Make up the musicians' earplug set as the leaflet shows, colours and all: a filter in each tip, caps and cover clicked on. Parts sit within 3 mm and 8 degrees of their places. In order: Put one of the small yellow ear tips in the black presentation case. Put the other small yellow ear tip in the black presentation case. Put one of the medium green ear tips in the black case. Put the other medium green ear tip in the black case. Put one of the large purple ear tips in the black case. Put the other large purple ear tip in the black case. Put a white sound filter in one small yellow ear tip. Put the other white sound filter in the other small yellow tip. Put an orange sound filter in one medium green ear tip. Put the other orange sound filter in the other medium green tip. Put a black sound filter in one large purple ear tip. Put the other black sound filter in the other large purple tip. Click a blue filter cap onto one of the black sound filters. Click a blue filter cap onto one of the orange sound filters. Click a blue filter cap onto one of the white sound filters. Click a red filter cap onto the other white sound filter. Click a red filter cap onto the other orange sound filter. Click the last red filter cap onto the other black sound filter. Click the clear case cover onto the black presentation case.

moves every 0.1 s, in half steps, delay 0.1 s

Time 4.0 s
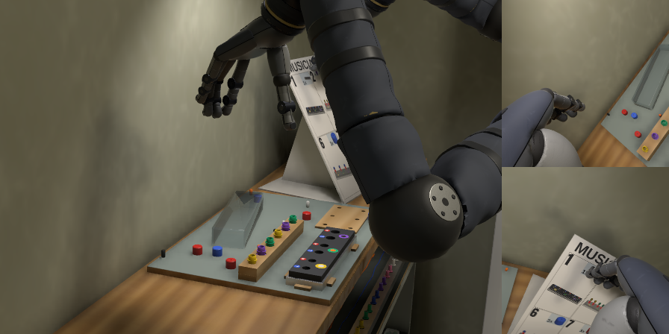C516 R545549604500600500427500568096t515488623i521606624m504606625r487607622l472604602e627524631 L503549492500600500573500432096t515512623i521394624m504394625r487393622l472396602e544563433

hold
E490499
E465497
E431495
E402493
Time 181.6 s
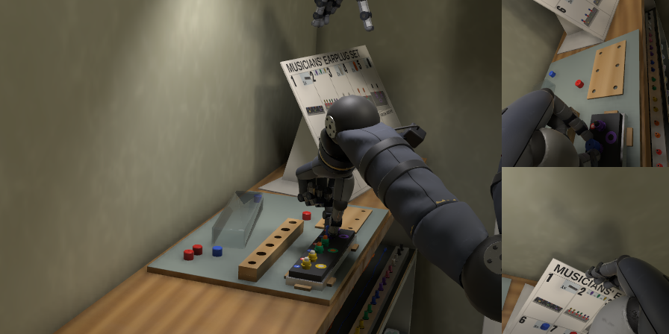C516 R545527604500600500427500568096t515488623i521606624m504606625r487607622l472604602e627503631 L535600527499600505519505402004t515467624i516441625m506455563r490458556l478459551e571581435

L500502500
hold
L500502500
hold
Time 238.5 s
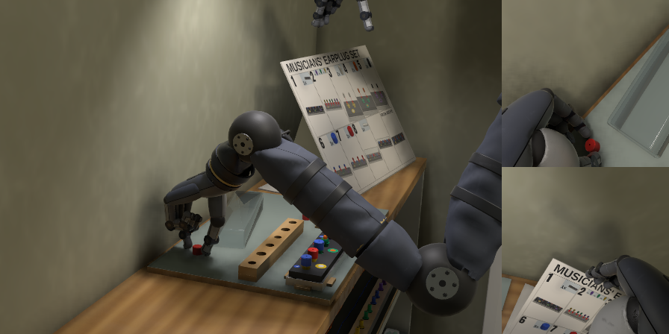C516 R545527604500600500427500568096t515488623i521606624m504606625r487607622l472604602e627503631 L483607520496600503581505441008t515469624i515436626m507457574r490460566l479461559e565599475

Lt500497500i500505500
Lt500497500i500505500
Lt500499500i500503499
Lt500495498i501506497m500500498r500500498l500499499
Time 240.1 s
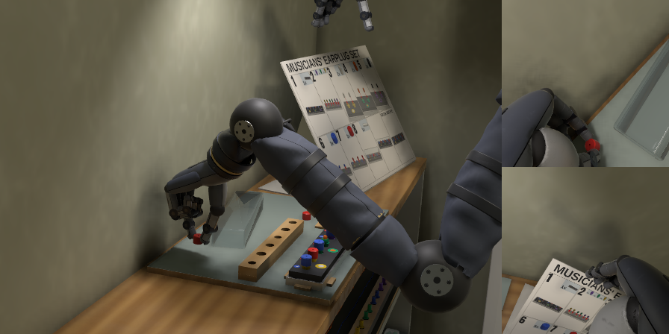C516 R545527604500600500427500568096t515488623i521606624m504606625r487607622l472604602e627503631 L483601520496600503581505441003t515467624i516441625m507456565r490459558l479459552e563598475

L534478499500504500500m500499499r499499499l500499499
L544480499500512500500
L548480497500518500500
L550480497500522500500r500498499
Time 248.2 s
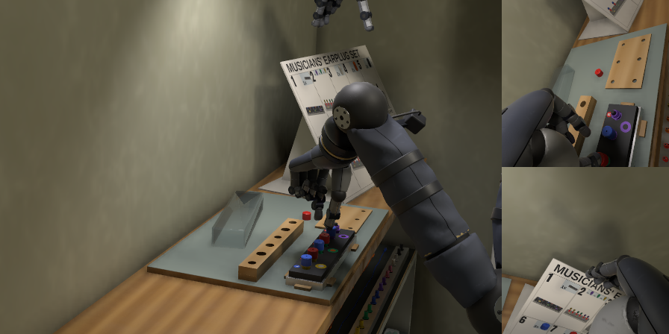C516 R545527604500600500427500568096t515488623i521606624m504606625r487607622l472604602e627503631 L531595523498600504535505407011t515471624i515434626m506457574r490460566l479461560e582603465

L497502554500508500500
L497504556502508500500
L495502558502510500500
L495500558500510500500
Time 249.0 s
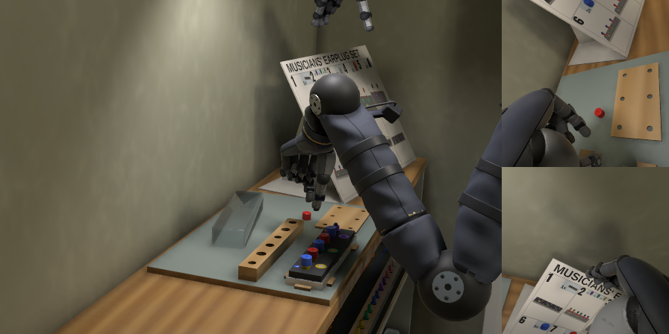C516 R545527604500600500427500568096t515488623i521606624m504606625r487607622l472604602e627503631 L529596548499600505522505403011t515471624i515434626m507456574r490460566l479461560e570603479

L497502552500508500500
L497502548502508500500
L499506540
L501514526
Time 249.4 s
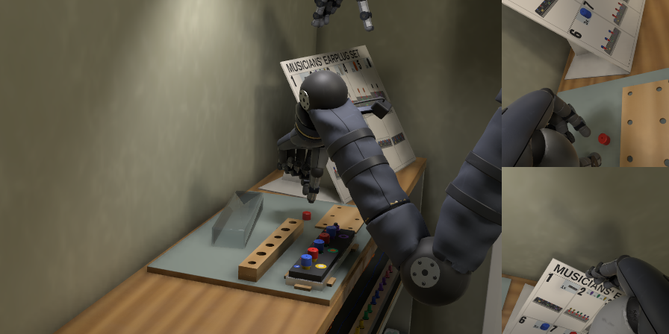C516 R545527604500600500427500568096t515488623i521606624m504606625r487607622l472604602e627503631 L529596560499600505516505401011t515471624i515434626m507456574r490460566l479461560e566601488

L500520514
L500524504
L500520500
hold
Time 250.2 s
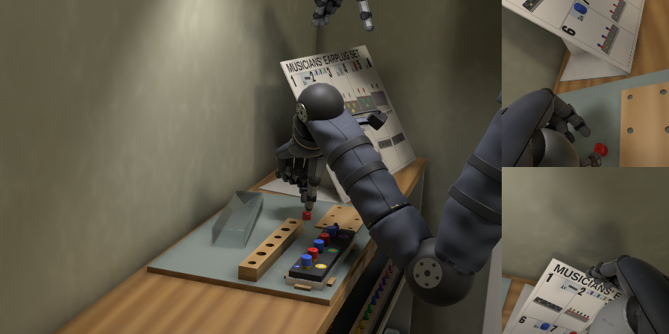C516 R545527604500600500427500568096t515488623i521606624m504606625r487607622l472604602e627503631 L529602564499600505516505401011t515471624i515434626m507456574r490460566l479461560e568602488

L500508498
L500510500
L502512500
L502512500
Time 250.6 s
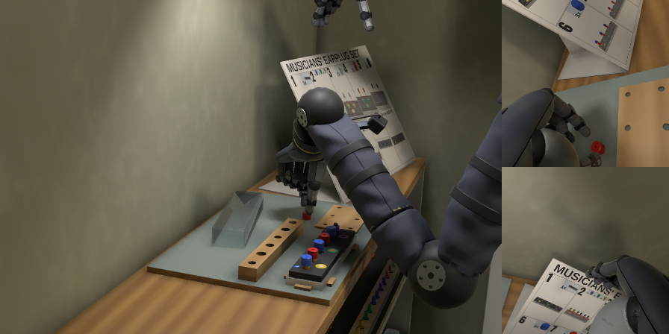C516 R545527604500600500427500568096t515488623i521606624m504606625r487607622l472604602e627503631 L529604564499600505516505401011t515471624i515434626m507456574r490460566l479461560e569603487

L500512500
L500510500
L500508500
L500506500
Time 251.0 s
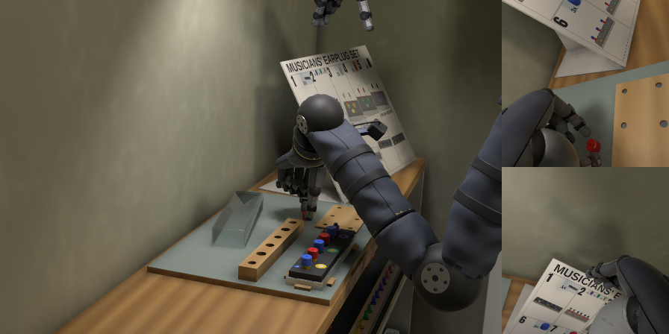C516 R545527604500600500427500568096t515488623i521606624m504606625r487607622l472604602e627503631 L529606564499600505516505401011t515471624i515434626m507456574r490460566l479461560e571603487

hold
hold
Lt500499501i500503500
Lt500497501i501506500
Lt500496500i501506500
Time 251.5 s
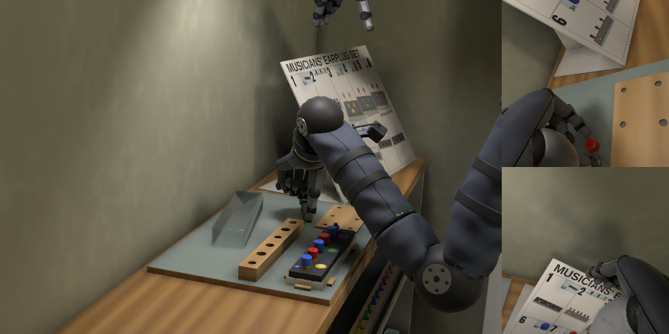C516 R545527604500600500427500568096t515488623i521606624m504606625r487607622l472604602e627503631 L529607564499600505516505401010t515471624i515435626m507456574r490460566l479461560e571604486

Lt500494500i501506500
Lt500494500i500506500
Lt500498499i500503499
Lt501495498i501507497m500500499r500499499l500500499
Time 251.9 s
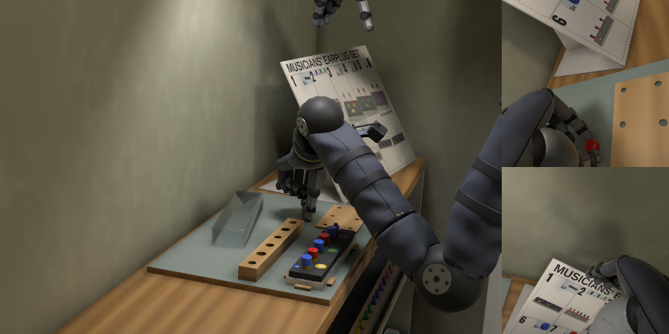C516 R545527604500600500427500568096t515488623i521606624m504606625r487607622l472604602e627503631 L529607564499600505516505401004t515467625i515440627m507456574r490460566l479461560e571604486

Lt501491497i502509496m500500497r500500497l501500497
Lt501491497
Lt501490497i501508498m500500497r500500497
Lm500500497r500500497l500500498
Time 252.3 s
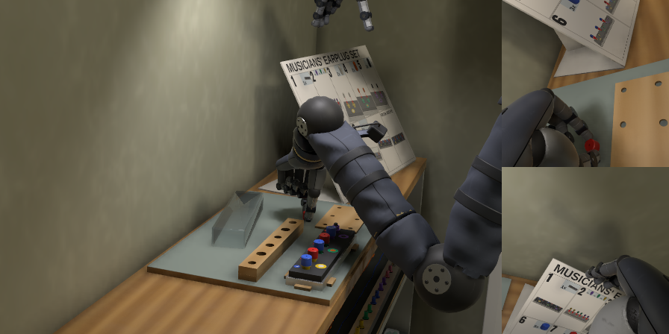C516 R545527604500600500427500568096t515488623i521606624m504606625r487607622l472604602e627503631 L529607564499600505516505401003t515467624i516442625m507456572r490460563l479460557e571604486

Lm500500497l500500498
Lt501492498m500500497r500500497l500500498
Lm500500497r500500497l500499498
L502490500
L502480500m500500497r500499497l500499498
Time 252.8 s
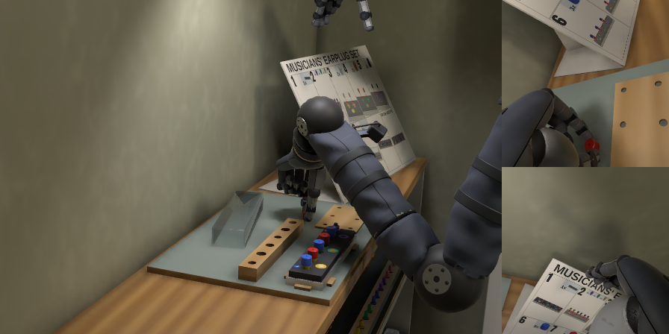C516 R545527604500600500427500568096t515488623i521606624m504606625r487607622l472604602e627503631 L529607564499600505516505401003t515467624i516441626m507456568r490460560l479460554e571604486

L500474496
L502470492
L506470482500498500500m500499497r500499499l500499498
L509476468500496500500
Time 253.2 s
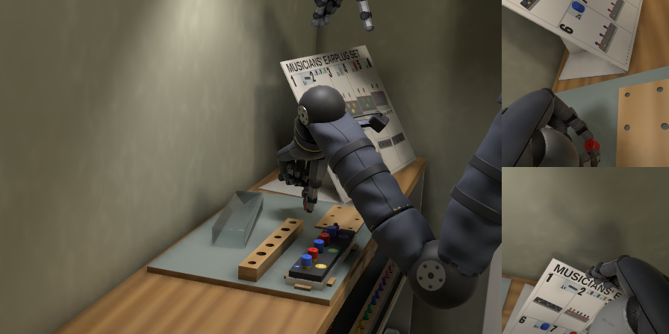C516 R545527604500600500427500568096t515488623i521606624m504606625r487607622l472604602e627503631 L529601563499600505516505401003t515467624i516442626m507456565r490459557l479459552e569603487

L511478460500494500500
L513478456498492500500r499498499
L515482454498490500500
L515486454500490498500
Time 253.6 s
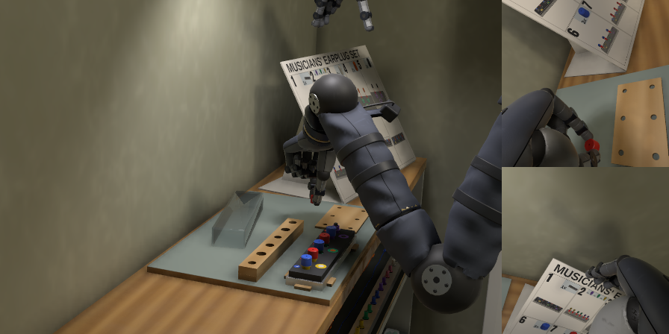C516 R545527604500600500427500568096t515488623i521606624m504606625r487607622l472604602e627503631 L531596554498600505520505402004t515467624i516442626m507455563r490458556l478458551e570603483

L515490452500490498500
L515496452500490500500
L515500452498492500500
L515500454498492500500
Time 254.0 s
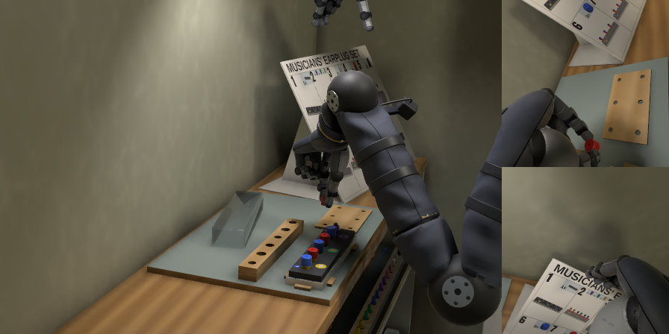C516 R545527604500600500427500568096t515488623i521606624m504606625r487607622l472604602e627503631 L535594544498600505528506404004t515467624i516442626m507455563r490457556l478458551e575604476

L511502462500494500500
L509506470
L508512480
L504518490
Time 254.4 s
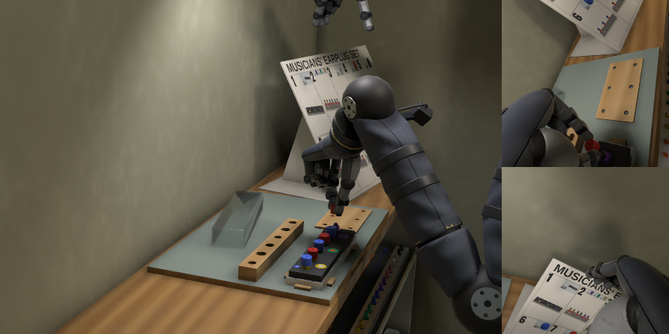C516 R545527604500600500427500568096t515488623i521606624m504606625r487607622l472604602e627503631 L538594535498600505532506405004t515467624i516442626m507455563r490457556l478458551e581605470

L500514498
L500506500
hold
hold
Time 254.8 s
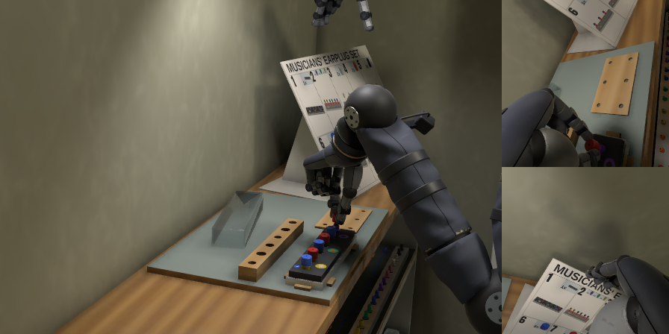C516 R545527604500600500427500568096t515488623i521606624m504606625r487607622l472604602e627503631 L538597534498600505532505405004t515467624i516442626m507455562r490457556l478458551e584605468

L498500500
L498502502
L498506502
L500506500
hold
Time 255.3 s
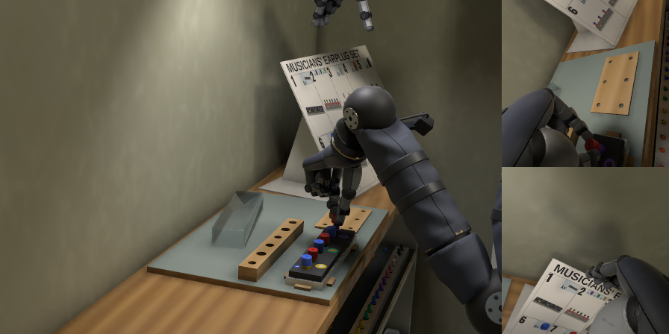C516 R545527604500600500427500568096t515488623i521606624m504606625r487607622l472604602e627503631 L538598534498600505532505405004t515467624i516442626m507455563r490457556l478458551e584605468

hold
L500500500
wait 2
L500502500
L500506500
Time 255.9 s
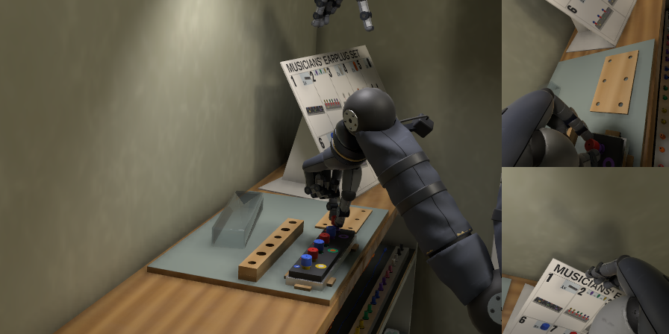C516 R545527604500600500427500568096t515488623i521606624m504606625r487607622l472604602e627503631 L538598534498600505532505405004t515467624i516442626m507455563r490457556l478458551e585605468

L500506500
L502506500
L502506500
L500506500
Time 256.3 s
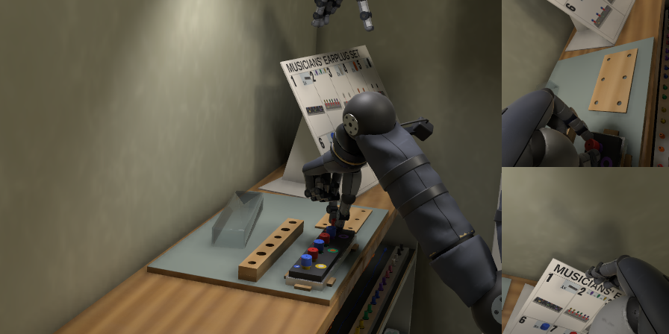C516 R545527604500600500427500568096t515488623i521606624m504606625r487607622l472604602e627503631 L538600534498600505532505405004t515467624i516442626m507455563r490457556l478458551e586605468

L500504500
L500504500
hold
L500504500
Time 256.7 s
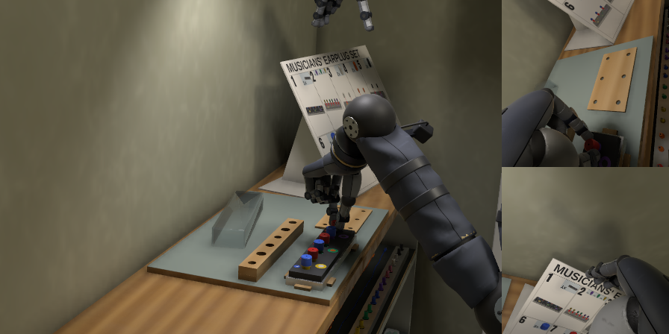C516 R545527604500600500427500568096t515488623i521606624m504606625r487607622l472604602e627503631 L538601534498600505532505405004t515467624i516442626m507455563r490457556l478458551e587605467

hold
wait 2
L500500500
L500496500
L500494500
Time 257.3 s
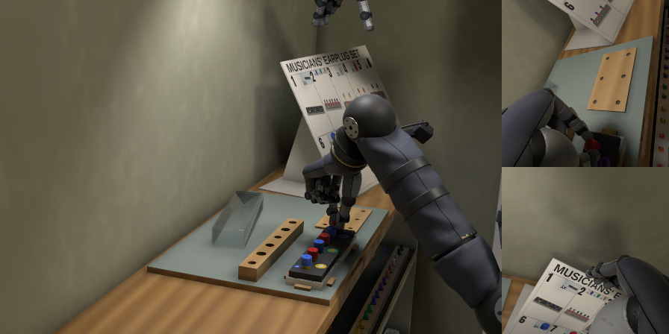C516 R545527604500600500427500568096t515488623i521606624m504606625r487607622l472604602e627503631 L538601534498600505532505405004t515467624i516442626m507455563r490457556l478458551e587605467

L500494500
hold
hold
hold
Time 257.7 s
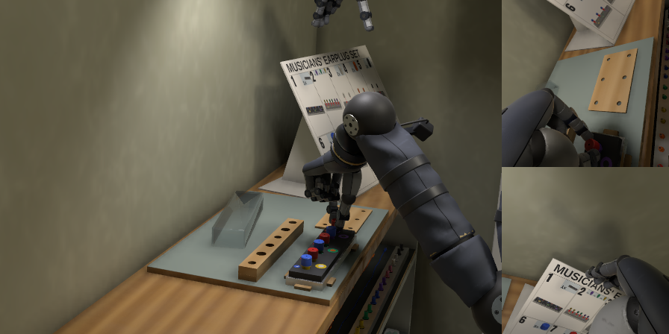C516 R545527604500600500427500568096t515488623i521606624m504606625r487607622l472604602e627503631 L538600534498600505532505405004t515467624i516442626m507455563r490457556l478458551e586605468

L500502502
hold
L500504500
hold
hold
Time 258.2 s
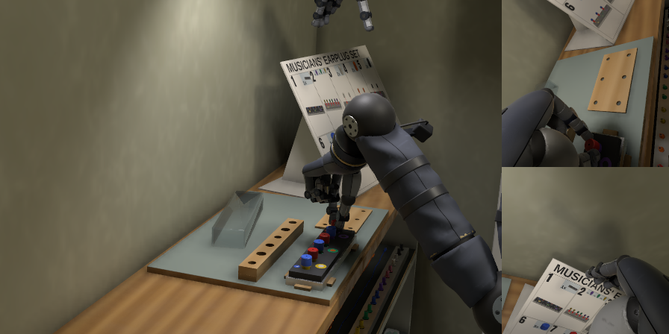C516 R545527604500600500427500568096t515488623i521606624m504606625r487607622l472604602e627503631 L538600534498600505532505405004t515467624i516442626m507455563r490457556l478458551e586605468

hold
Lt500496499i501505499
Lt500499500i500501500
Lt500502500i500499500
Lt500503500i499497500
Lt500504500i499496500
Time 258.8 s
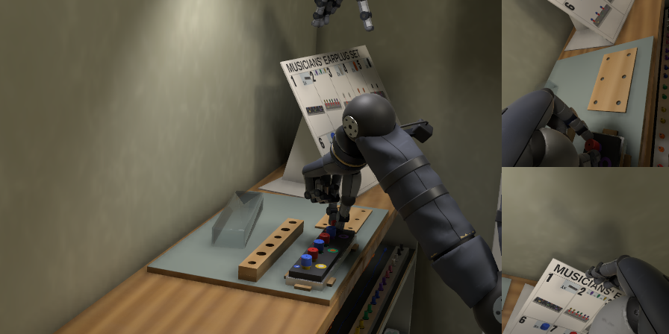C516 R545527604500600500427500568096t515488623i521606624m504606625r487607622l472604602e627503631 L538600534498600505532505405005t515468625i516441626m507455562r490457556l478458551e586605468

Lt500504500i499494500m500500502r500501502l500501501
Lt500502500m500503504r501503503l501502505
Li500498499m500501505r500501505l500501504
Lm499501507r500501503l501502504
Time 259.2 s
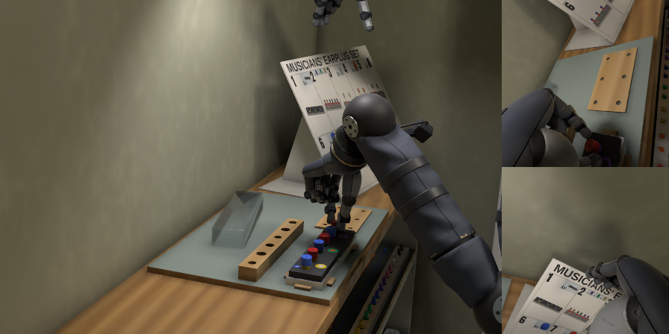C516 R545527604500600500427500568096t515488623i521606624m504606625r487607622l472604602e627503631 L538600534498600505532505405012t515472624i515435626m507455564r490458557l478459552e586605468

Lm499500506r500499505l500501504
Lm500499504r500501505l501501504
Lm500500502r500501505
Lm500500502
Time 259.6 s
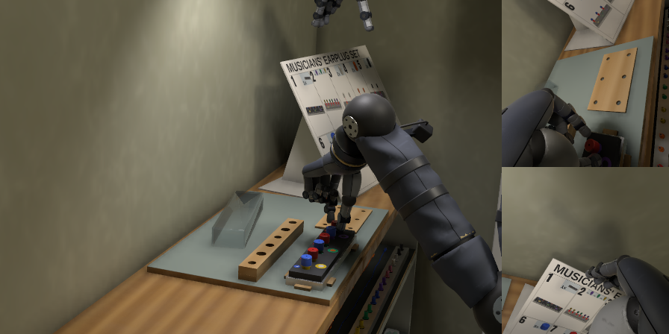C516 R545527604500600500427500568096t515488623i521606624m504606625r487607622l472604602e627503631 L538600534498600505532505405012t515472624i515435625m506457571r490459563l479461558e586605468

Lm500500502l500500501
Lm500500502
hold
Re500498502 L500494500e502494502
R500502500e500494504 L500486500e502488502
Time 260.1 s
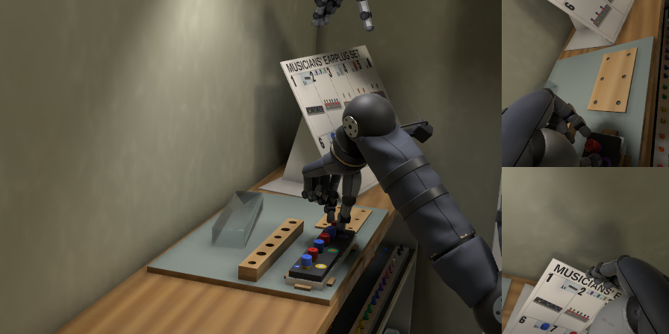C516 R545527604500600500427500568096t515488623i521606624m504606625r487607622l472604602e627503631 L538600534498600505532505405012t515472624i515435625m506457574r490460566l479461559e586605468

Re500492506 L502480500e502480502
Re500490506 L502476500e500476500
Re502486506 L500472500e500470500
Re502484508 L500466500e500466500
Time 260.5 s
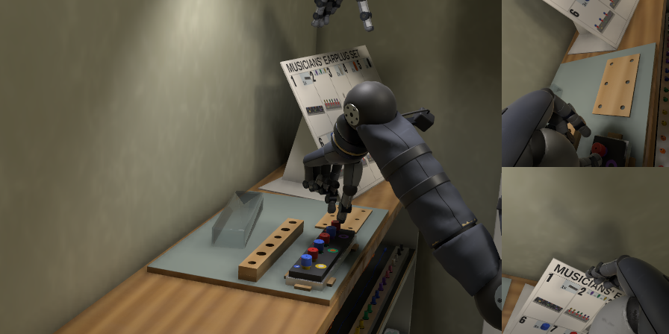C516 R545527604500600500427500568096t515488623i521606624m504606625r487607622l472604602e627501632 L538595534498600505532505405012t515472624i515435625m506457574r490460566l479461559e587601468

Re502482508 L500462500e500462500
Re502482508 L500460500e500460500
Re500482508 L500460500e500460500
Re500482506 L500460500e500460500
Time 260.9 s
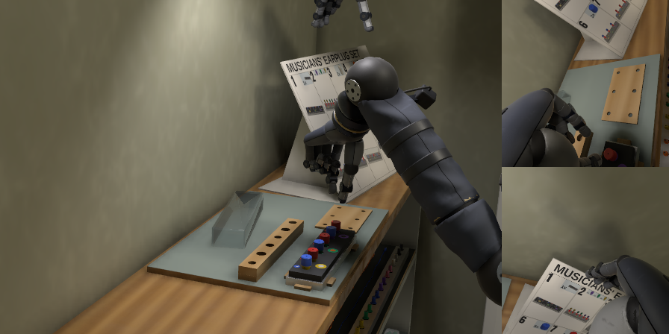C516 R545527604500600500427500568096t515488623i521606624m504606625r487607622l472604602e627497634 L538587534498600505532505405012t515472624i515435625m506457574r490460566l479461559e586593468

Re500482506 L500462500e502460500
Re500482506 L500464500e502462498
Re500484504 L502468500e502466498
R500498500e500486504 L502470500e502470500
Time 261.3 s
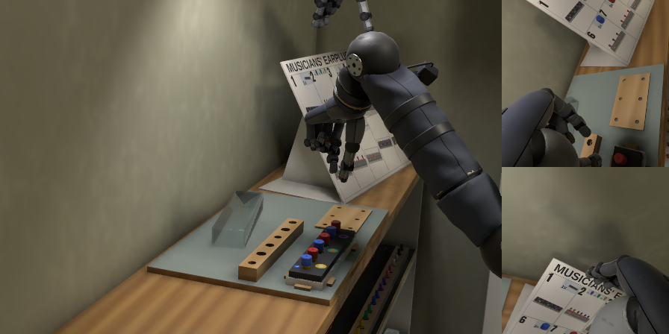C516 R545528604500600500427500568096t515488623i521606624m504606625r487607622l472604602e627493635 L538578534498600505532505405012t515472624i515435625m506457574r490460566l479461559e587584468

Re500488502 L500474500e500476500
Re502490502 L500482500e500482500
L500488500e500488500
hold
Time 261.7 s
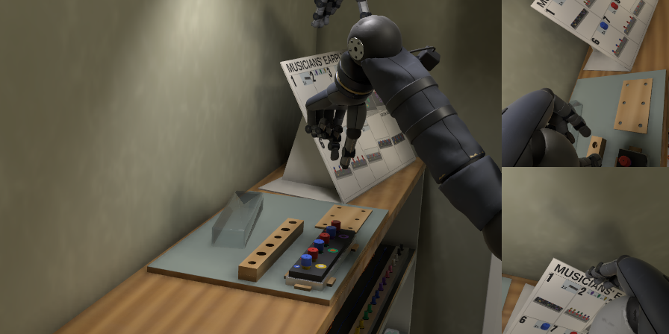C516 R545527604500600500427500568096t515488623i521606624m504606625r487607622l472604602e627491636 L538573534498600505532505405012t515472624i515435625m506457574r490460566l479461559e587579468

hold
hold
L500498500
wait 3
L500498504502502500500
L502494508506508502500e498496492
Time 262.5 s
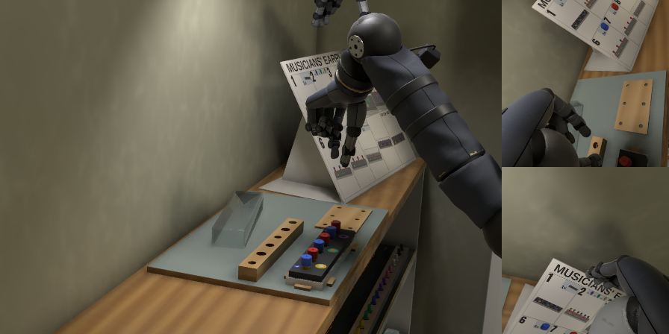C516 R545527604500600500427500568096t515488623i521606624m504606625r487607622l472604602e627490636 L538573534498600505532505405012t515472624i515435625m506457574r490460566l479461559e587578468

L506492512508512504500e496494484
L508490516510516506500e496494482
L510486520516520506500e496492480
L512484524520524506500e494490476
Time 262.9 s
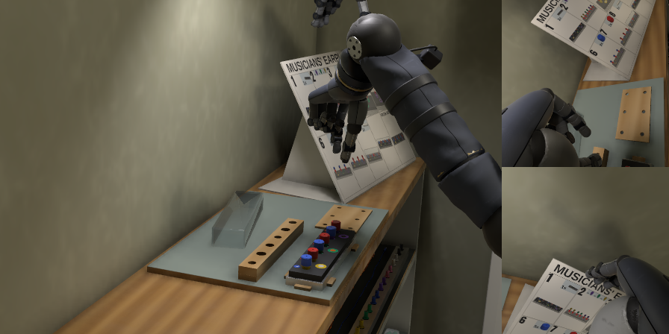C516 R545527604500600500427500568096t515488623i521606624m504606625r487607622l472604602e627490636 L539571537496599511523512403012t515472624i515435625m506457574r490460566l479461559e586577465

L517480526522526508500e491488472
L519472528526528507500e489486468
L523466528530528505500e489484466
L525462528534526503500e491482464
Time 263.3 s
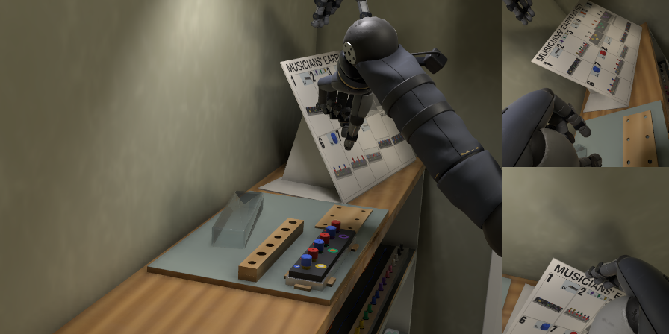C516 R545527604500600500427500568096t515488623i521606624m504606625r487607622l472604602e627490636 L542566543495596528503529404012t515472624i515435625m506457574r490460566l479461559e584574459

L525456528538524503500e489478462
L524450524540522501500e487474460
L520442520542518497500e485472460
L514438516542514495500e485470460
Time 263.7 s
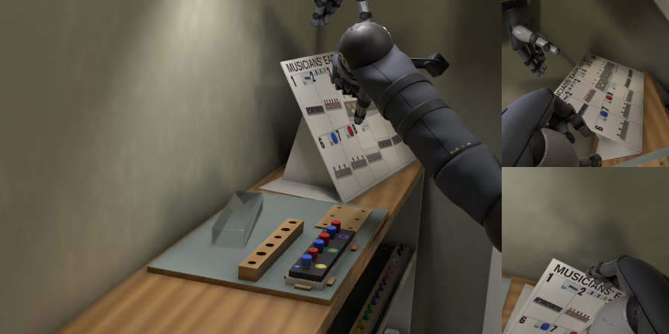C516 R545527604500600500427500568096t515488623i521606624m504606625r487607622l472604602e627490636 L548556550500584554484553417012t515472624i515435625m506457574r490460566l479461559e581569451

L506436512544508491500e483468460
L494436508542500487500e483466458
L480438504540492483500e481462460
L466442501536486481500e481460462
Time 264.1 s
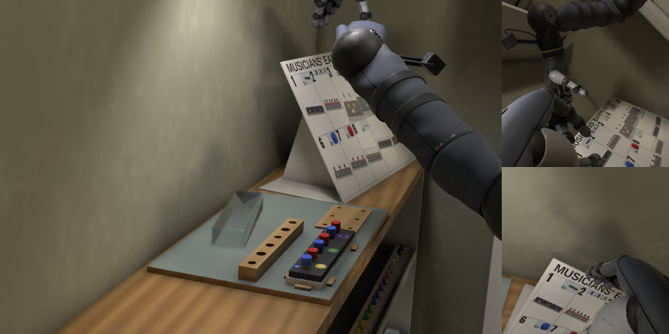C516 R545527604500600500427500568096t515488623i521606624m504606625r487607622l472604602e627490636 L549541554508563578484578439012t515472624i515435625m506457574r490460566l479461559e576562442

L452452499530478477500e481460466
L440466497522472476500e481458468
L430482495513468474500e479456472
L422500492505464472500e479456474
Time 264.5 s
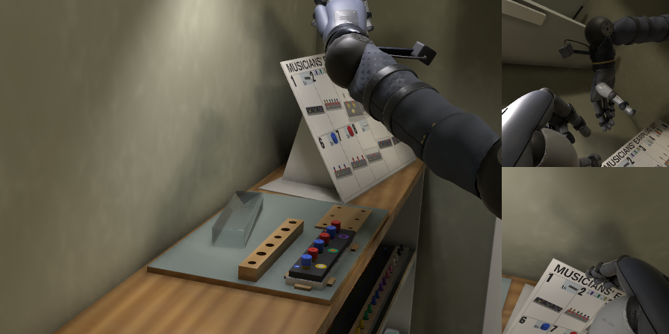C516 R545527604500600500427500568096t515488623i521606624m504606625r487607622l472604602e627490636 L539530554503543590506590457012t515472624i515435625m506457574r490460566l479461559e572552433

L418520490497462470500e478456476
L418538486489462470500e478456480
L424556481479462470500
L434568475473464471500e478456484
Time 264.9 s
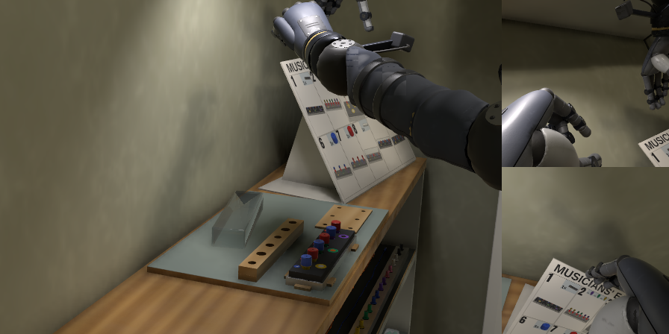C516 R545527604500600500427500568096t515488623i521606624m504606625r487607622l472604602e627490636 L520533552488545588537585462012t515472624i515435625m506457574r490460566l479461559e566542428

L445578471467468471500e478458488
L457586467463472471500e478458492
L469588461461476471500e478458494
L483586456459480473500e478462496
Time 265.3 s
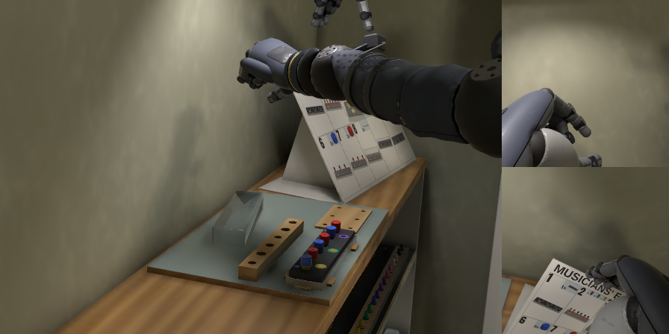C516 R545527604500600500427500568096t515488623i521606624m504606625r487607622l472604602e627490636 L507552545481568571564563457012t515472624i515435625m506457574r490460566l479461559e561532426

L493580456459484473500e478464498
L503572456459488475500e480466500
L511564456462492477500e482470500
R502500500 L515556456466494479500e484472502
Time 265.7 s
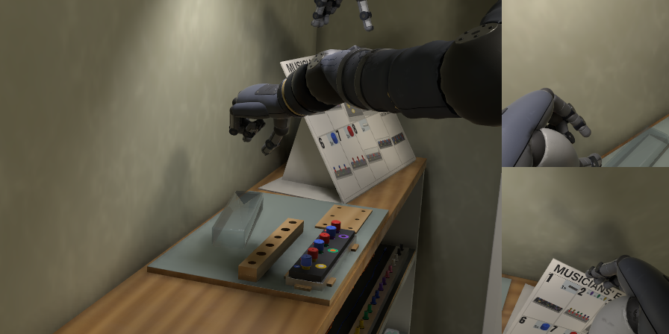C516 R545527604500600500427500568096t515488623i521606624m504606625r487607622l472604602e627490636 L505571534490589545580533451012t515472624i515435625m506457574r490460566l479461559e557525425

L515546462472496481500e486476502
L515536466476498482500e486480502
L515528472480500486500e488484502
L514520480484500490500e492486504
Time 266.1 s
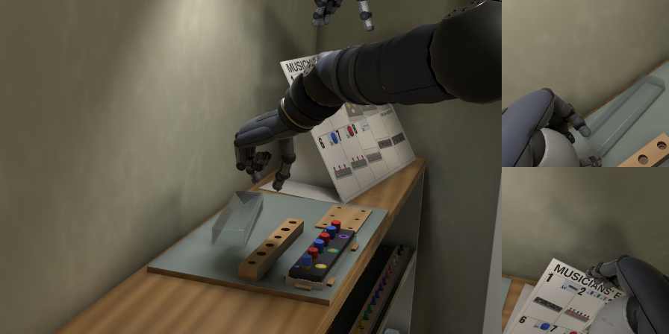C516 R545527604500600500427500568096t515488623i521606624m504606625r487607622l472604602e627490636 L509582524504597523585509449012t515472624i515435625m506457574r490460566l479461559e554520425

L510512486490500494500e494490504
L504506494494500496500e496494502
L502502498e498500502
Le500498500
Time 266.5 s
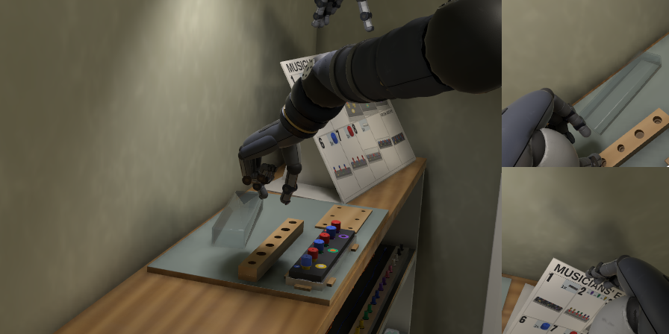C516 R545527604500600500427500568096t515488623i521606624m504606625r487607622l472604602e627490636 L512585520509598515586500448012t515472624i515435625m506457574r490460566l479461559e553518426

hold
hold
Li500499500
Lt500507501i500491502m499499507
Lt500520502i502478503m498493527
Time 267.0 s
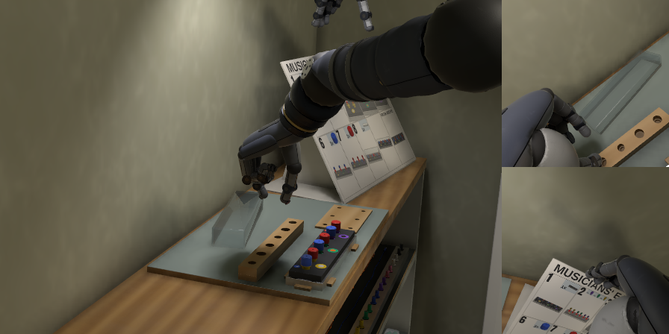C516 R545527604500600500427500568096t515488623i521606624m504606625r487607622l472604602e627490636 L512585520509599515586500448012t515472624i515434625m506457574r490460566l479461559e553518426

Lt500533500i505468500m498469546
Lt501533498i505473498m497447544
Li506481496m500451524
Li505491498m503467505
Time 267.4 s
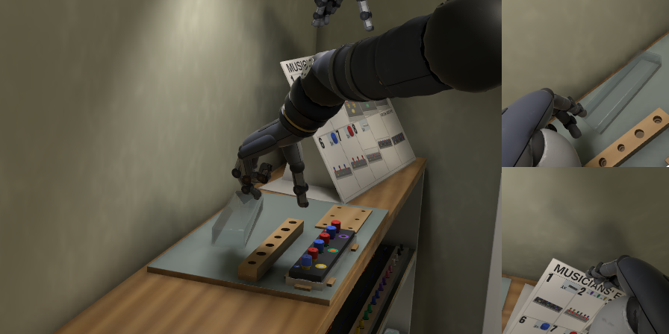C516 R545527604500600500427500568096t515488623i521606624m504606625r487607622l472604602e627490636 L512585520509598515586500448082t515506625i520401626m503419625r490460566l479461559e553518426

Lm503483499
hold
hold
hold
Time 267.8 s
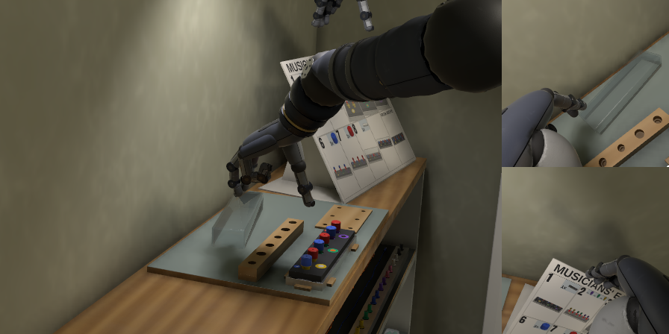C516 R545527604500600500427500568096t515488623i521606624m504606625r487607622l472604602e627490636 L512585520509598515586500448096t516512623i524395624m506394626r490460566l479461559e553518426

L498502512500496500500t500498501i500502501m500503500
L492504522496492502500t499493501i500504501m500504500e468496523
L487504526494488502500i500504501m500504500e477524526
L487504532494488502500t500494501i500507500m500506500e493564530
